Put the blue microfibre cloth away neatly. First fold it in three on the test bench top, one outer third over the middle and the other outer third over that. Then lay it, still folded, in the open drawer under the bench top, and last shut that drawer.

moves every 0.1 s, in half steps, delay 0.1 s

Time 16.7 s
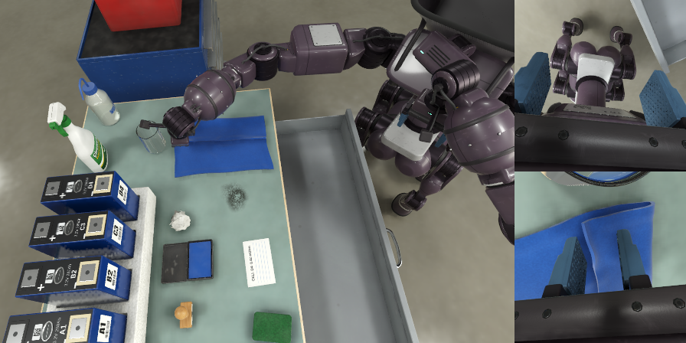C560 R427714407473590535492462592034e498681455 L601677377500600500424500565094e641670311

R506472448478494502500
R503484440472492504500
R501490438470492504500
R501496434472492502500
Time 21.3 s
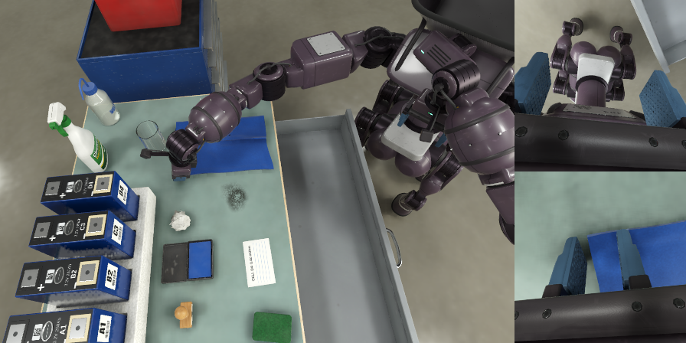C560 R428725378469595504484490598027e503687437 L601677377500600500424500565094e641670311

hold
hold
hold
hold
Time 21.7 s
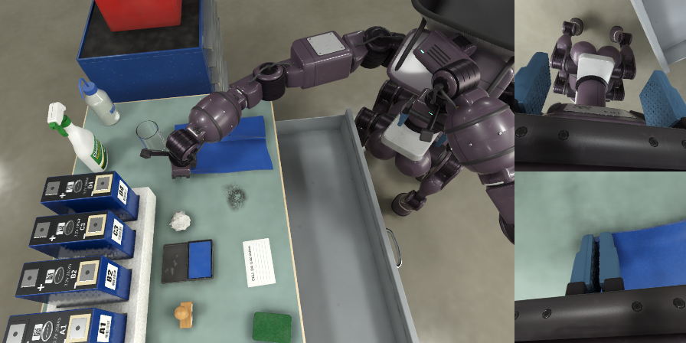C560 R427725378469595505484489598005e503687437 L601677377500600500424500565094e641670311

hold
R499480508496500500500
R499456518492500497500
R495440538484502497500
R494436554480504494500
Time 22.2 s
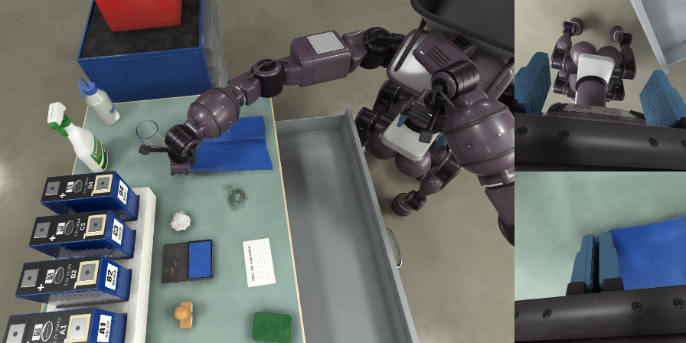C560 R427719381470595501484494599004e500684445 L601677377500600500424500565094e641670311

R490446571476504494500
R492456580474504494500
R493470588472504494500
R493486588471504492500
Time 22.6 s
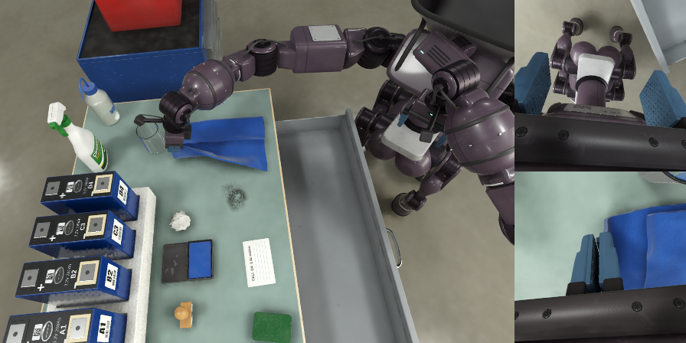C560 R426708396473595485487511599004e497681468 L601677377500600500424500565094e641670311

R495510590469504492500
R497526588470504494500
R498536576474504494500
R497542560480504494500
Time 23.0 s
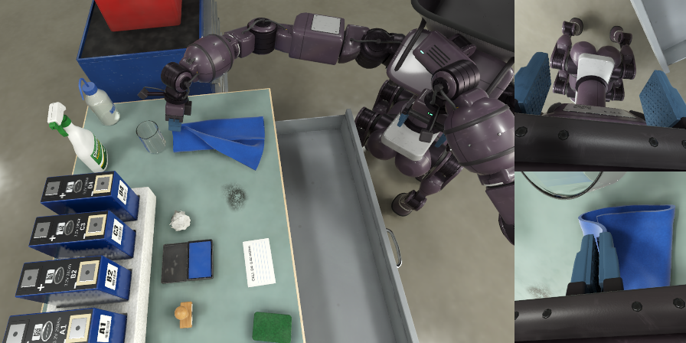C560 R425711417477590464492535593004e499681492 L601677377500600500424500565094e641670311

R497546544486502497500
R497544532492502497530
R499526518
R500508506498500500500
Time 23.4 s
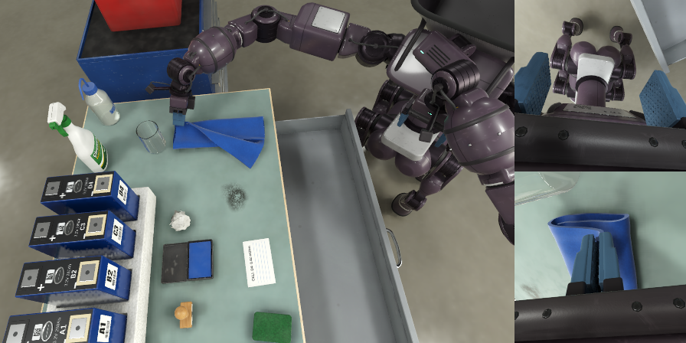C560 R424720424478588459494541591004e501680499 L601677377500600500424500565094e641670311

hold
hold
R500502500
hold
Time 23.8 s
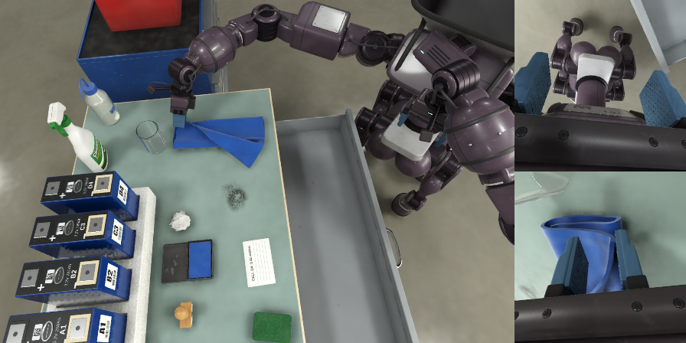C560 R424720424478588458494542591034e501680500 L601677377500600500424500565094e641670311

hold
hold
R506480504506508494500
R515460507511518489500
R530458496513524487500
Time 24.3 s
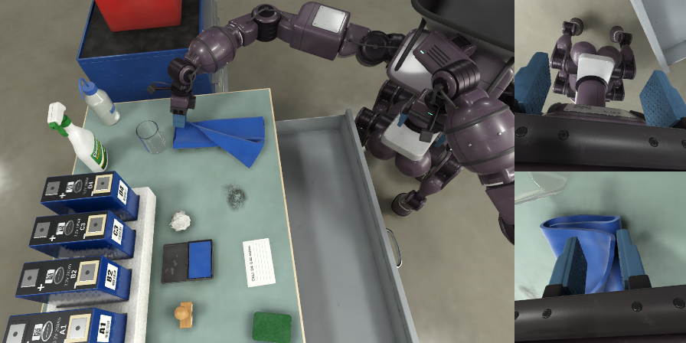C560 R426716425479591463501538592034e501679499 L601677377500600500424500565094e641670311

R546470482515526485500
R559488465517526483500
R568500453517526483500
R574502450517528483500
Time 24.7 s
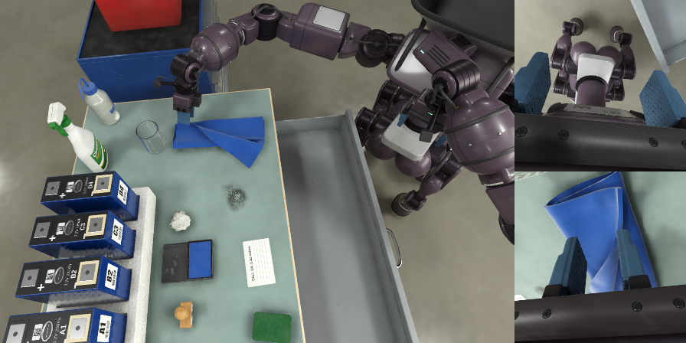C560 R436712420483596476521527594034e500678495 L601677377500600500424500565094e641670311

R576502448515528483500
R574502446515526485500e489506455
R575504444517526485500e492506451
R576502446517528483500
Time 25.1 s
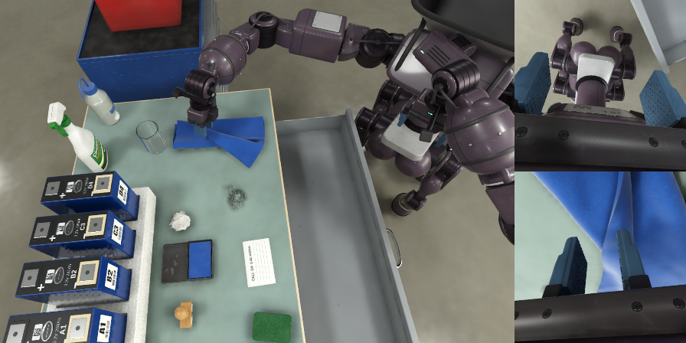C560 R452712408491599491542512590034e498680486 L601677377500600500424500565094e641670311

R578502448515528483500
R578502448515526483500
R578500446515526485500
R579506444513520489500
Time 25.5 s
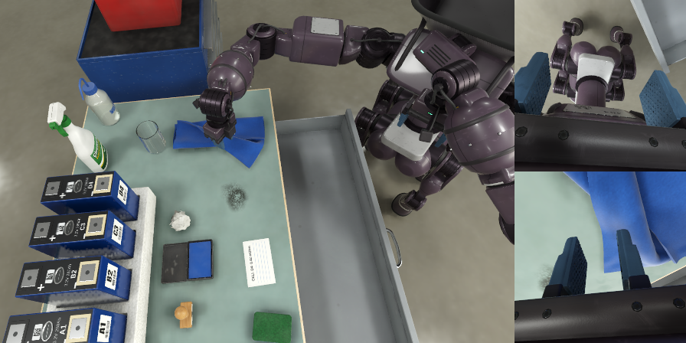C560 R469713397503600503560496580034e497683474 L601677377500600500424500565094e642670311

R576510446507512491500
R564514453502506494500
R547514464
R526508480500500500500
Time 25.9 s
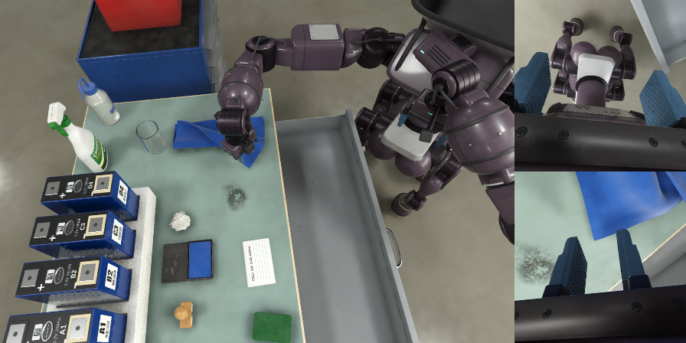C560 R484715386508599508567489574034e497686465 L601677377500600500424500565094e641670311

R508502495
R500500500
hold
hold
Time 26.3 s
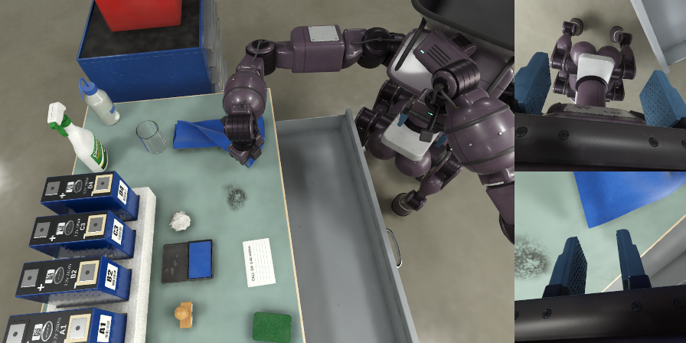C560 R486715384508599508567489574034e497687464 L601677377500600500424500565094e642670311

R500500500
R496512504
R489530513
R487544517e498506520
R491546511
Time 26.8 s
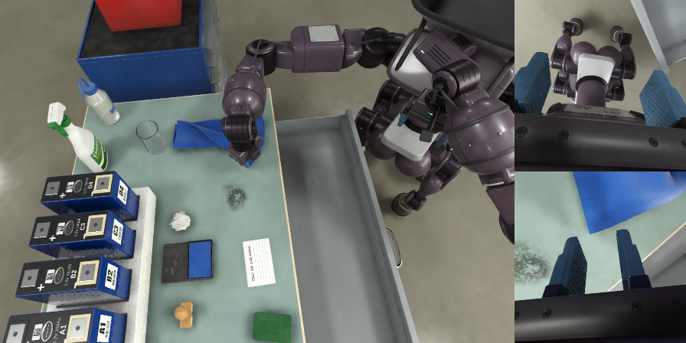C560 R485720386508599508567489574034e497688467 L601677377500600500424500565094e642670311

R496536504
R496524502
R496510500
R500504500
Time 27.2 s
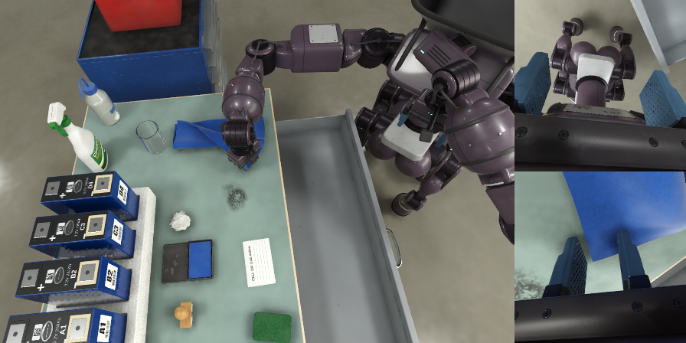C560 R484727387508599508567489574034e497689468 L601677377500600500424500565094e641670311

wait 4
R500504500
R500506500
hold
hold
R500508500502500498466
hold
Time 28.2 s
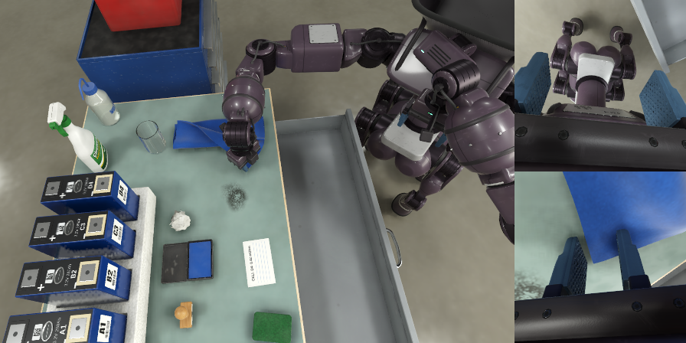C560 R484727387508599507567489574034e497689468 L601677377500600500424500565094e642670311

hold
R502506502
hold
R500506500
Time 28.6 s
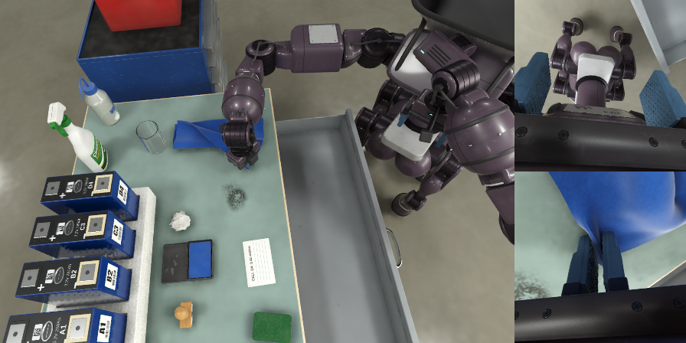C560 R484726387508599508567489574005e497689468 L601677377500600500424500565094e642670311

R498508500500500500500
hold
hold
R502480506496494502500
R505458514492488501500
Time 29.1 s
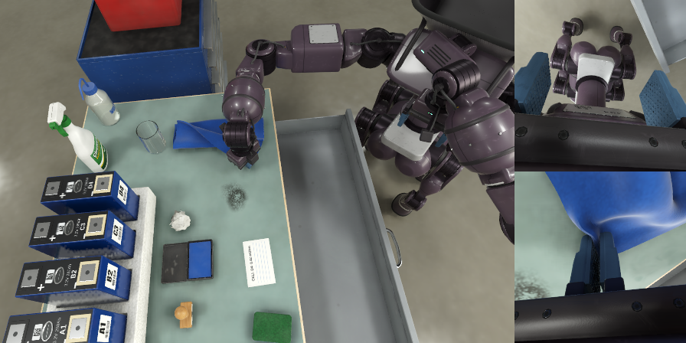C560 R484725387508599508565489575005e497689468 L601677377500600500424500565094e641670311

R506446527488482503500
R509444535486478505500
R511450543484476505500
R512458549484474505500
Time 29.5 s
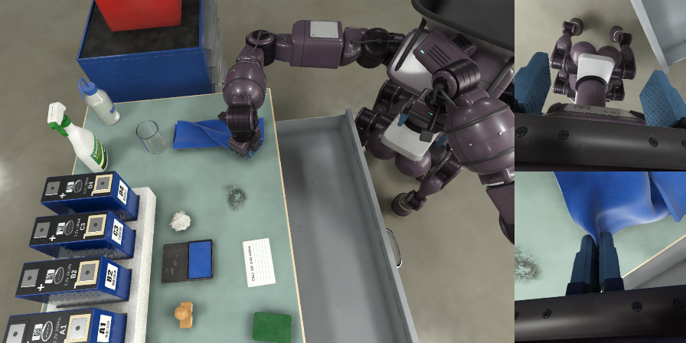C560 R486714394504600498553500585005e497683480 L601677377500600500424500565094e642670311

R514466553482472505500
R516474553479470506500
R516484553481470507500
R514492551482472505500
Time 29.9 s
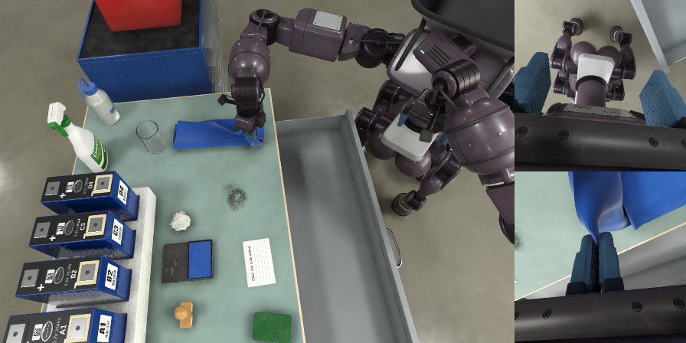C560 R489708405501599486536513592005e501675498 L601677377500600500424500565094e642670311

R514502553480472504500
R514510555479472506500
R514516555479472506500
R512524553482472505500
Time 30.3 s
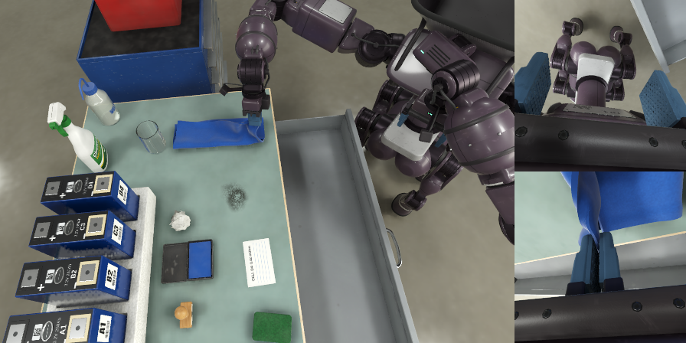C560 R492709416501596471515528595004e512662516 L601677377500600500424500565094e642670311

R512534549484476505500e548458550
R513542543486480505500
R511542533490484503500
R508540525494488502530
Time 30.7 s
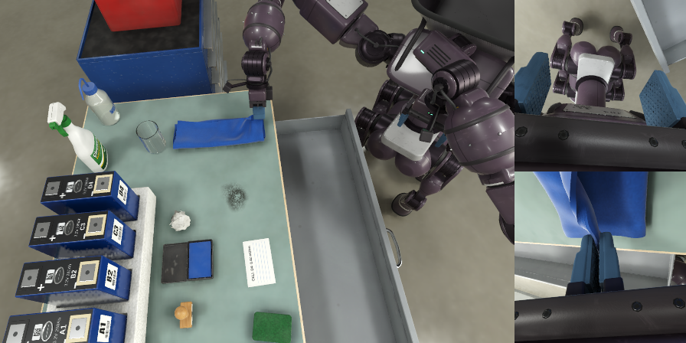C560 R495718427503592460496540592004e521655525 L601677377500600500424500565094e642670311

R503524514496494502500
R502508506
hold
hold
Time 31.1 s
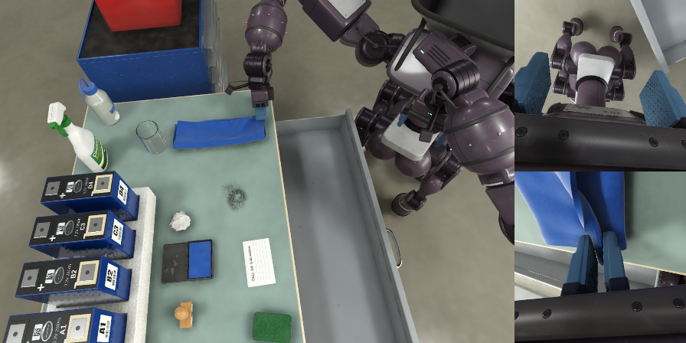C560 R496721429504591458494542591032e522654526 L601677377500600500424500565094e642669311

hold
hold
hold
R500476504502508498500
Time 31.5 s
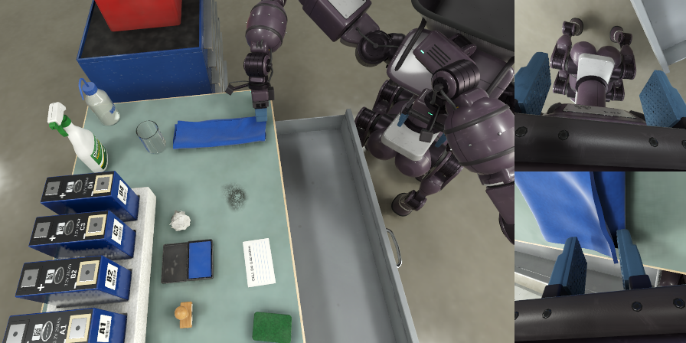C560 R496721429504591458494542591034e522654526 L601677377500600500424500565094e642670311

R500454506504518496505
R500454502504528496500
R498470496506536494510
R497486492509550493500
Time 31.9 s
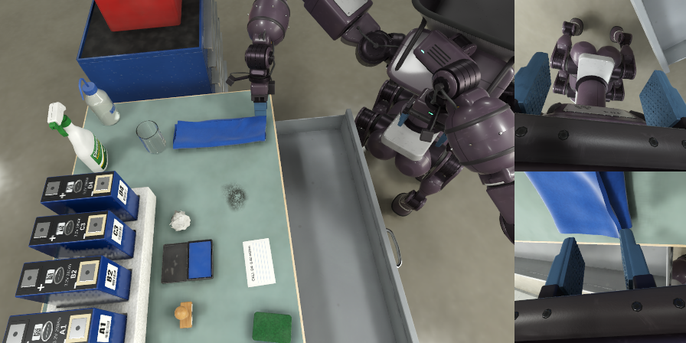C560 R495712429499592462513538592044e524651527 L601677377500600500424500565094e642670311

R497494488511562491505
R499498486511568491500e476514478
R497500484511570491505
R497502482511570491500
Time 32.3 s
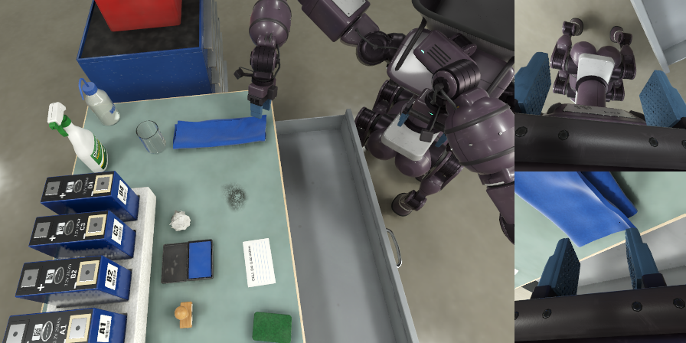C560 R495712426489596473558529576054e519653522 L601677377500600500424500565094e642669311

R499502484513572491505
R501500484513572491500
R501500484513570491505
R501502482511570491500
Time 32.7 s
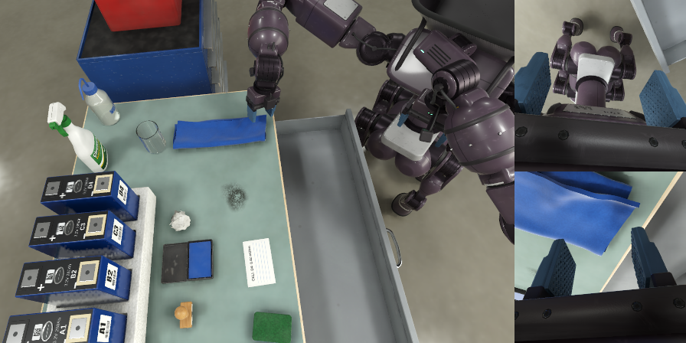C560 R495712423485598489591518538064e510663514 L601677377500600500424500565094e642669311

R501502484511566493500
R501500490508540497500
R500500496502514498500
hold
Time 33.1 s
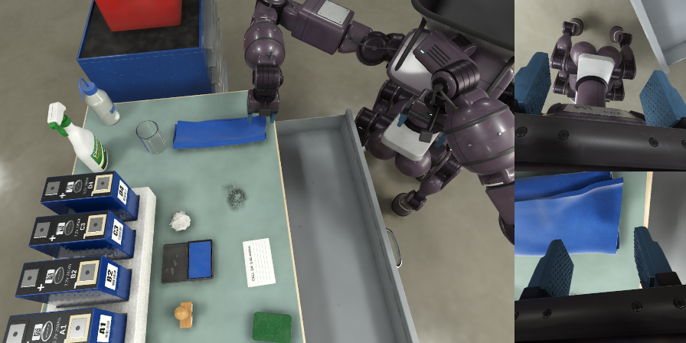C560 R495712420487599499599513508064e505671507 L601677377500600500424500565094e642669311

hold
R500502500
hold
R498514502
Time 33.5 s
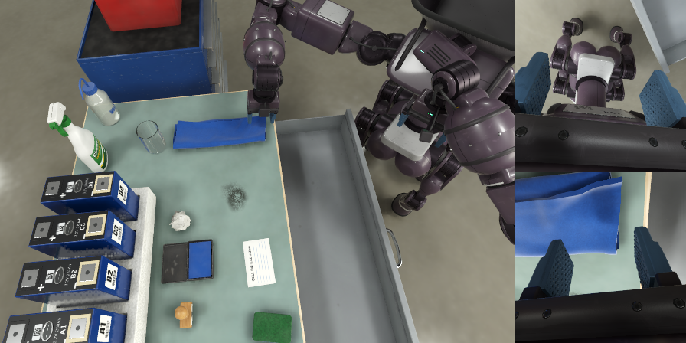C560 R495712420487599498599513508064e505671507 L601677377500600500424500565094e642670311

R492540505
R487556507
R490556505
R496544502
